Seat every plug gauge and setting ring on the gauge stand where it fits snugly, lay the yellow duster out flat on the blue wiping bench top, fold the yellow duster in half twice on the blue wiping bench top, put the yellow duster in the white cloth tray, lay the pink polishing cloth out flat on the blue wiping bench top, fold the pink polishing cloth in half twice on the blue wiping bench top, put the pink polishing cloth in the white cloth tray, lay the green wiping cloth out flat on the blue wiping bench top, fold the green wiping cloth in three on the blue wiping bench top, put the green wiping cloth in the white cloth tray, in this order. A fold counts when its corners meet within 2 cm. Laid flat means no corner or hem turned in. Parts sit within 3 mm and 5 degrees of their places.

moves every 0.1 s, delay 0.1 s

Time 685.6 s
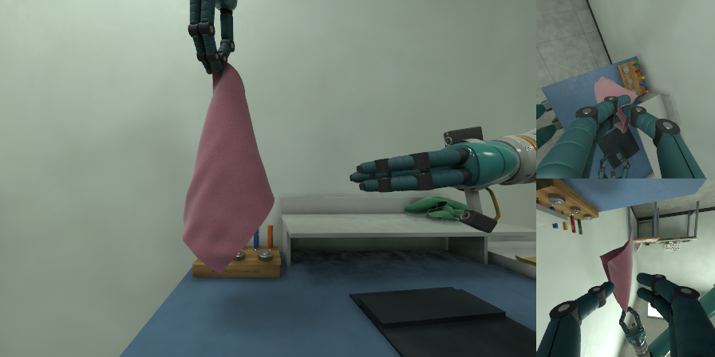C500 R534500314403512522478500403030t500476645i512523646m488523647e633498239 L475449330490592537541469586000t500504646i512499647m488493648e431410254 E500500

L501500498500513500500
L501500498499513500500
L500500498499513500500
L500500499500513499500
L500501499500512499500
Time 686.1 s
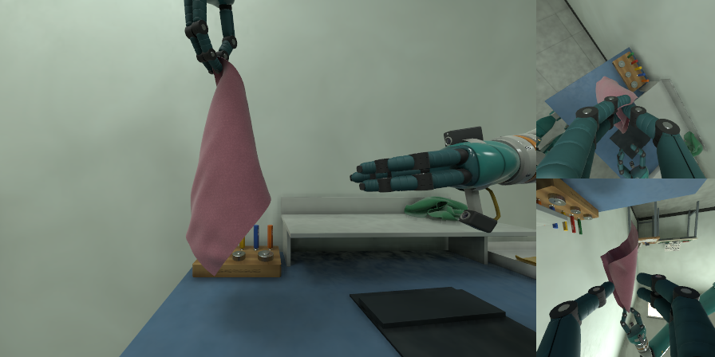C500 R534500314403512522478500403030t500476645i512523646m488523647e633498239 L476449329499592538561470574000t500504646i512499647m488493648e425412254 E500500

L500501499500512500500
L500500499500513500500
L500500499500513500500
L500500499500513500500
L500500499500513500500
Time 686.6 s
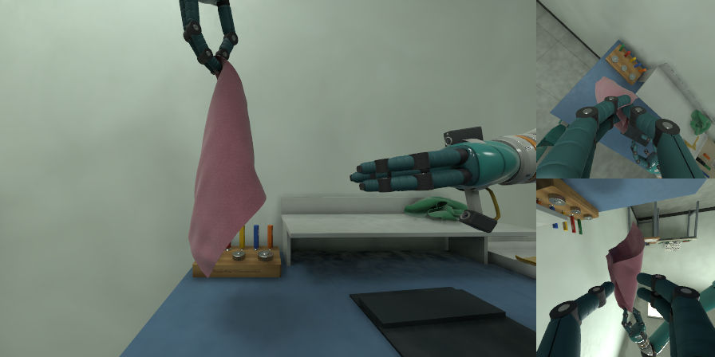C500 R534500314403512522478500403030t500476645i512523646m488523647e633498239 L476449328508592537576470558000t500503646i512499647m488493648e420414255 E500500

L500500498500513500500
L500500499500513500500
L500500499500512500500e495502500
L500500499500512500500
L500499498500513500500
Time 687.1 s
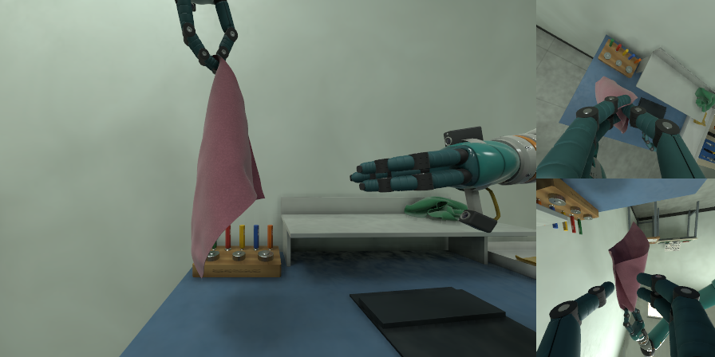C500 R534500314403512522478500403030t500476645i512523646m488523647e633498239 L476449328517592535587470538000t500503646i512499647m488493648e417416255 E500500

L500501499499513500500
L500500500500513500500
L500499500500513500500
L500499499500513500500
L501500499500513500500
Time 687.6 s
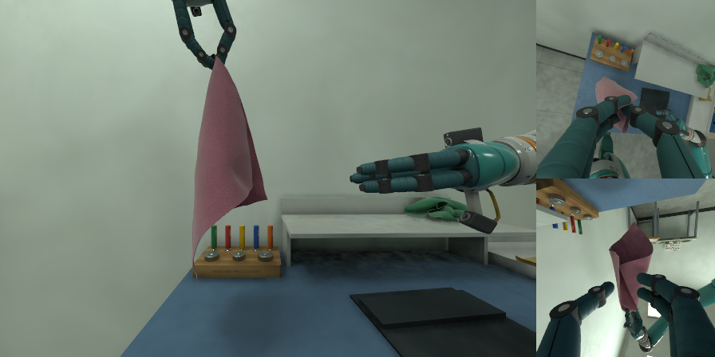C500 R534500313403512522478500403030t500476645i512523646m488523647e633498239 L476449327525592529594470516000t500503645i512499647m488493648e414419257 E500500

L500501499500512500500
L500500499500512500500
L500500499500513500500
L500501499500513500500
L500500499500512500500
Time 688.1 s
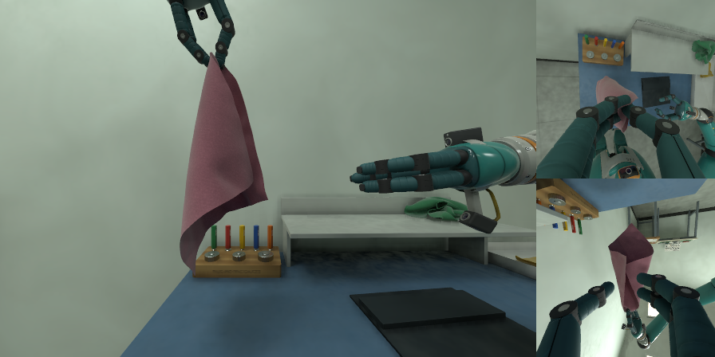C500 R534500313403512522478500403030t500476645i512523646m488523647e633498239 L477449326530592524595470496000t500503645i512499647m488493648e413421259 E500500

L500500500499510500500
L501500500500508500500
L501500500500505500500
L500500499
hold
